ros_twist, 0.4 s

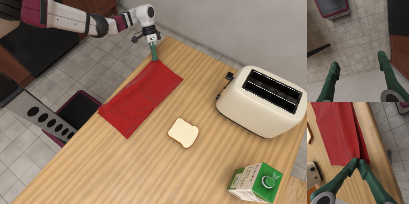R 445 -409 34, -30 -45 -84, 56 63 -54, 1. L 562 212 187, 0 0 -100, 0 100 0, 100. Camera -47 -757 730, 36 27 -89, 58 -82 -1

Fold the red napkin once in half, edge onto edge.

right_twist: {linear: {x: 0.006, y: 0.009, z: -0.019}, angular: {x: 0.00, y: -0.02, z: 0.00}}
right_gripper: {position: 0.000}
left_twist: {linear: {x: 0.000, y: -0.001, z: 0.000}, angular: {x: 0.00, y: 0.00, z: 0.00}}
left_gripper: {position: 0.100}
